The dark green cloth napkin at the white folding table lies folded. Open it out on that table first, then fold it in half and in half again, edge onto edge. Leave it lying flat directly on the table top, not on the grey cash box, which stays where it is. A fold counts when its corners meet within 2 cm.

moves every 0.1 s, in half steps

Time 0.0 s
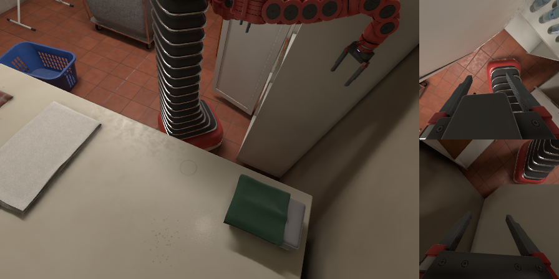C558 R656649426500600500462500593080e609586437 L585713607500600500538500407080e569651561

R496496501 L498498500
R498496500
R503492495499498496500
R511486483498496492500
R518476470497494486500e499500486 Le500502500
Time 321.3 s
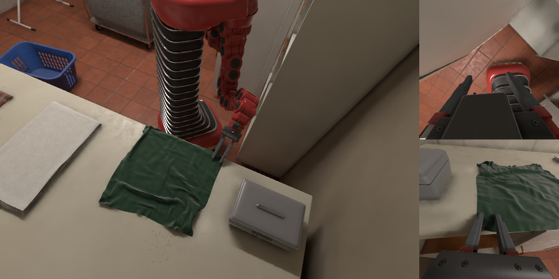C558 R533712353456553428414500552027e556712434 L585768607500600500538500407080e569703561

R496508501
R498498500
hold
hold
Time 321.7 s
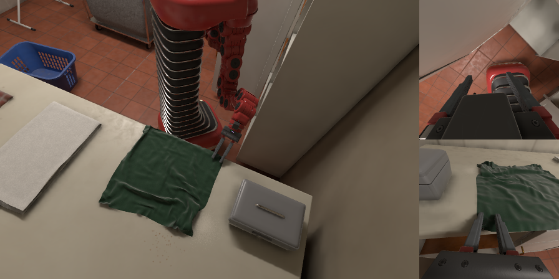C558 R533712353456553427414500552027e556712434 L585768607500600500538500407080e569703561

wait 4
R496500501
hold
hold
hold
R496500501500500500494
hold
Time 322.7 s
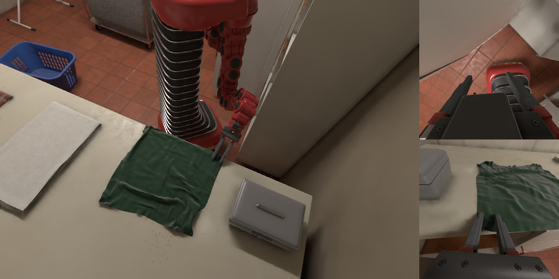C558 R533712353456553427414500552027e556712434 L585768607500600500538500407080e569703561

hold
R498500500500500500504
R498500502500500500504
R498500502500500500504
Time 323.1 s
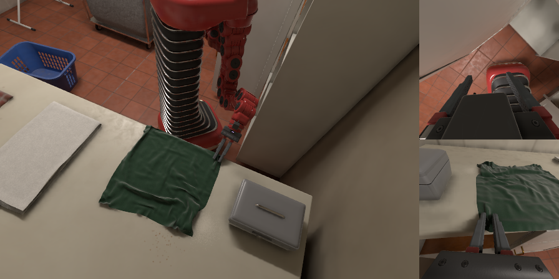C558 R533712353456553427414500552014e556712435 L585768607500600500538500407080e569703561

R498500502500500500504
R496500501500500500504
R496500501502500500504
R496500501502500500504
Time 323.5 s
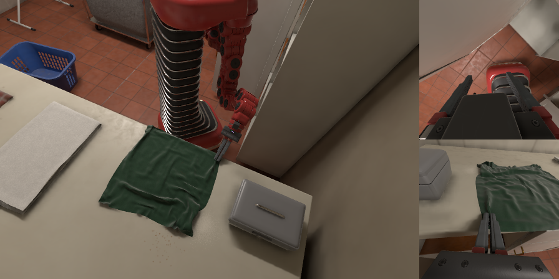C558 R533712353456553427414500552004e556712435 L585768607500600500538500407080e569703561

R496500501502500500504
hold
R498500500500500500504
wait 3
R492478502496506491500
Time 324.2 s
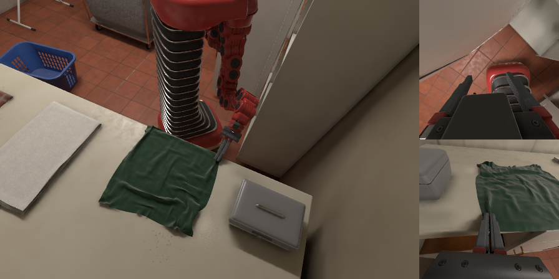C558 R533712353456553427414500552002e556712435 L585768607500600500538500407080e569703561

R489458504490512484500
R485446505485518477500
R483448508482520473500
R481456508482522471500
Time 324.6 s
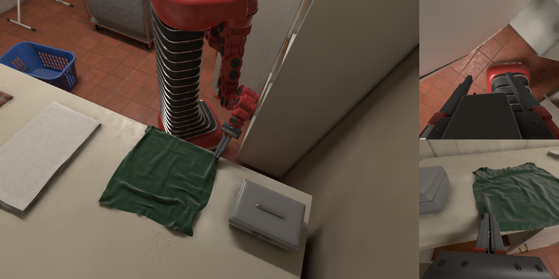C558 R531705354456553427420513558002e557708433 L585768607500600500538500407080e569703561

R479464508480524472500
R477466509480524472500e515484493
R479468508480524474500e523484493
R485476507485516479500e521486494
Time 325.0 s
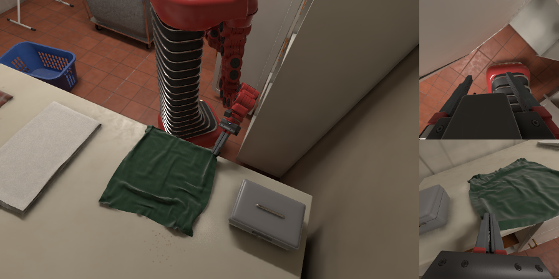C558 R529701355455552427429529564002e558706431 L585768607500600500538500407080e569703561

R491484504491510488500
hold
hold
hold
hold
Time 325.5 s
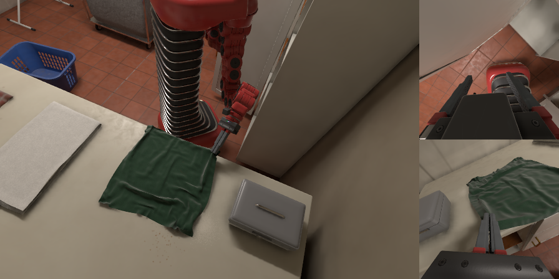C558 R528699355455552427434535566002e560705431 L585768607500600500538500407080e569703561

R483484506494510489500e510492498
R471472510485518479500e519482494
R460460514479526470500e527472490
R457456517477528466500e529466490
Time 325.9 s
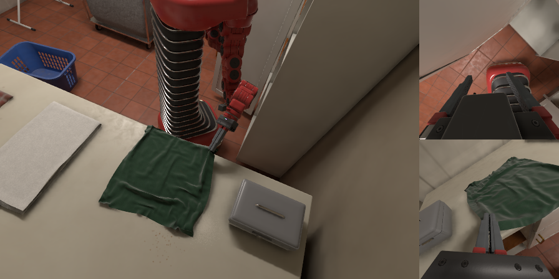C558 R524696356454551428444546568002e562703430 L585768607500600500538500407080e569703561

R455456518475530466500e531462490
R453458520475530466500e529458492
R449460521475532466500e525456491
R449462521477530466500e523454493
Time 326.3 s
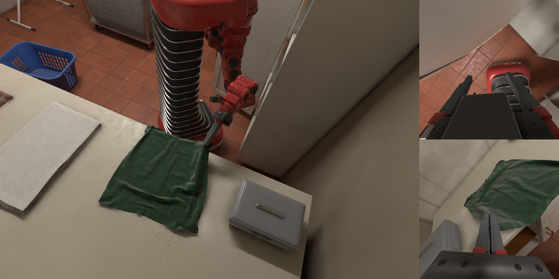C558 R518690359452550428462562569002e566697429 L585768607500600500538500407080e569703561

R445466522477532466500e519454492
R445468522475532468500e515458495
R442472524473534469500e505468497
R440476525473534471500e497474496
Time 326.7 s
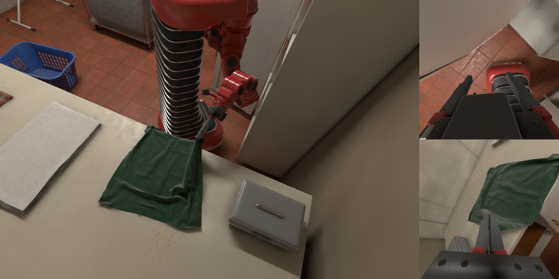C558 R509685363448549430488577563002e568690428 L585768607500600500538500407080e569703561

R438482527475534470500
R436484528475534470500
R436488528475534470500
R436490528473536471500
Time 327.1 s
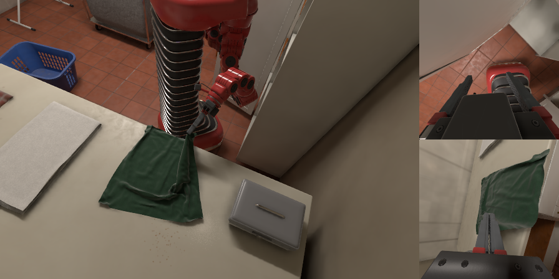C558 R500683366444549433511584552002e566687427 L585768607500600500538500407080e569703561

R436496528473536471500
R436500528471536471500
R434506528471534471500
R436510528470534474500
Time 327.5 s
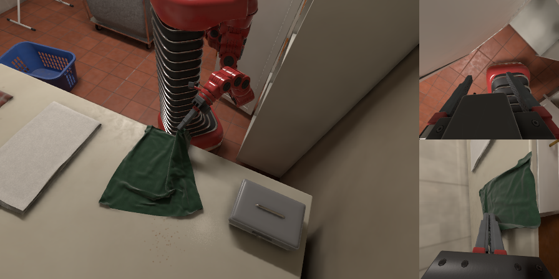C558 R490683371439548437532588535002e562687427 L585768607500600500538500407080e569703561

R437516530470534474500
R437520530470534474500
R437524530470534474500
R439526529470534474500
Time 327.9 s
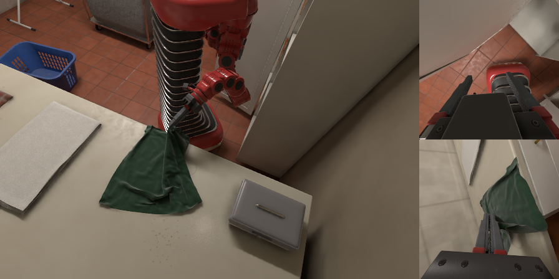C558 R482686374435547440547587517002e558689427 L585768607500600500538500407080e569703561

R441528529470532474500
R443532528470532474500
R441538531468530472500
R439546531466530472500
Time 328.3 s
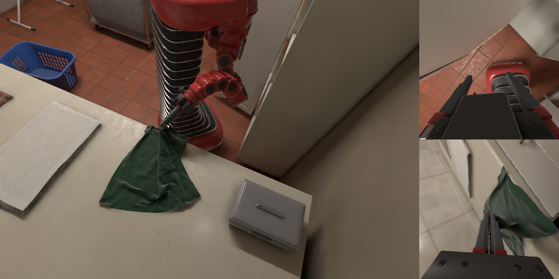C558 R473691379432547444561579492002e554691429 L585768607500600500538500407080e569703561

R440550533466528472500
R443556530466526472500
R447552530466526474500
R452548526470524476500
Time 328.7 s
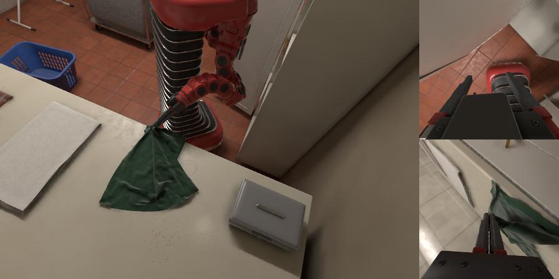C558 R464700383431547445569566469002e551695432 L584768607500600500538500407080e569703561

R468536521478516482500
R480518512
hold
hold
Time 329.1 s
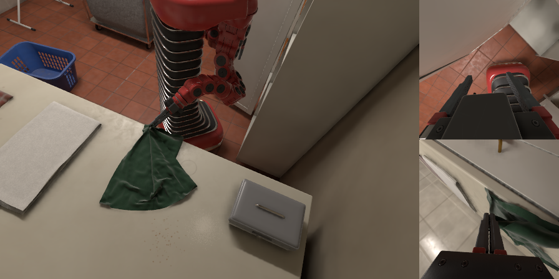C558 R461703385430547445570559461002e549696434 L584768607500600500538500407080e569703561

hold
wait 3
R484506510497506495500e486512501
R469514517492510491500e460538506
R458520523488514490500e431566514
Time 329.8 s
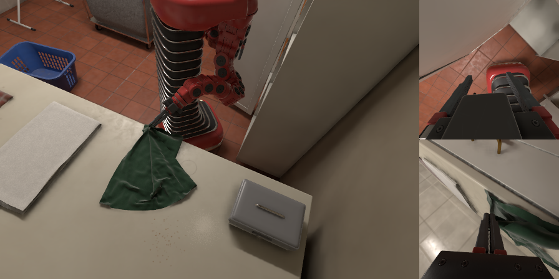C558 R460704386430547446570558459002e548698434 L585768607500600500538500407080e569703561

R454524526488516490500e406588530
R460524525490514490500e396588542
R467522519490510492500e389578556
R475520516492508493500e389562564
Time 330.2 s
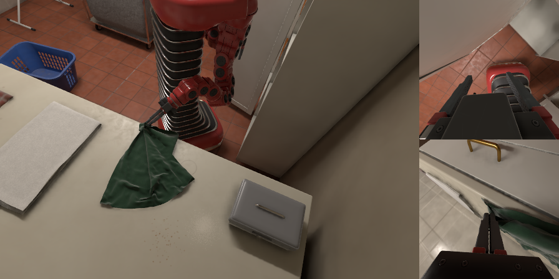C558 R454708389428547449569551449002e533711439 L584768607500600500538500407080e569703561

R484514512e413540555
hold
hold
hold
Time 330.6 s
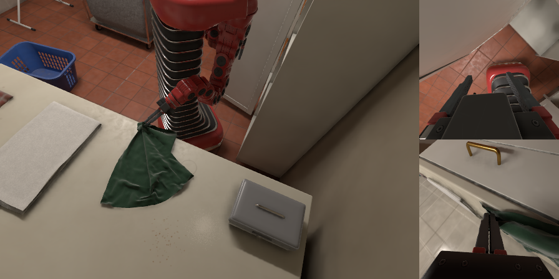C558 R452710391428547450569549447002e523716446 L584768607500600500538500407080e569703561

hold
hold
R496498501500500500514
hold
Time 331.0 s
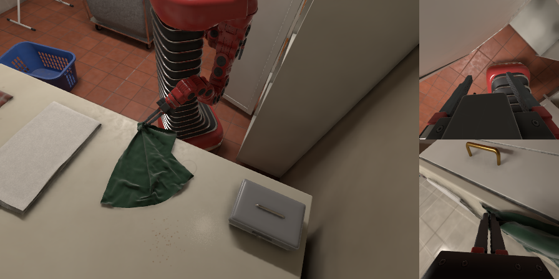C558 R452710391428547450569549447012e523716446 L584768607500600500538500407080e569703561

hold
hold
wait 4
R507488523502500502500
R513476540505500503500e508492509
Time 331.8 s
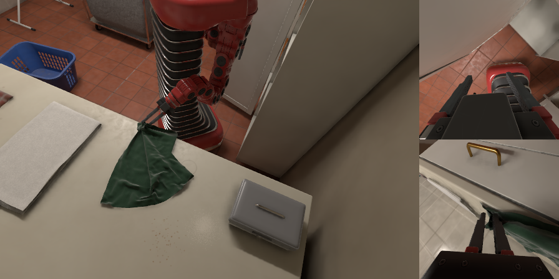C558 R452710391428547450569549447016e523716447 L584768607500600500538500407080e569703561

R513472544516496509500e515486501
R511474532526488515500e518480488
R508480519537482519500e518478480
R504480511541480522500e519478476
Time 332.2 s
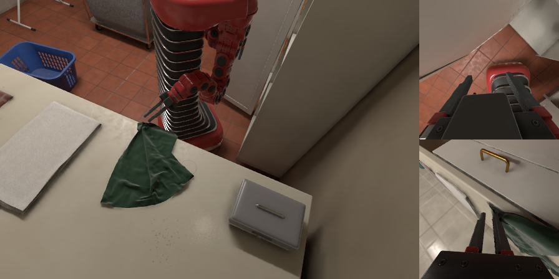C558 R454706397427548451568559456016e525714446 L584768607500600500538500407080e569703561

R504480509542478524500e519476474
R506480507542478524500e521476473
R505480505542478524500e521476473
R505482503544478524500e522476471
